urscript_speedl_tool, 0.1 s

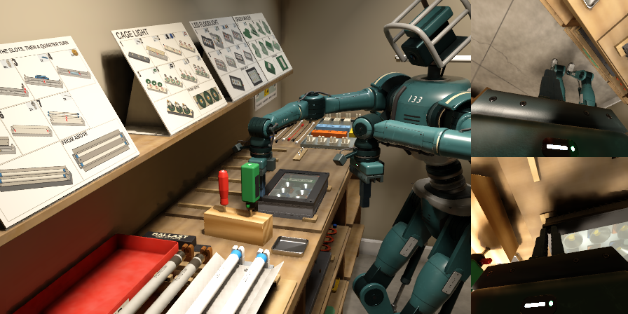R 65 587 1565, -1 100 1, 33 -1 94, 8. L 333 534 1328, 1 100 0, -19 1 98, 0. Base. Camera 675, -1 29 96, 100 2 0

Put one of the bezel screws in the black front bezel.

speedl(in_tool([0.000, 0.000, 0.000, 0.00, 0.00, 0.00]), a=5) # right
rq_move(201) # right
speedl(in_tool([0.000, 0.000, 0.000, 0.00, 0.00, 0.00]), a=5) # left
rq_move(255) # left
set_base([0.000, 0.000, 0.00])
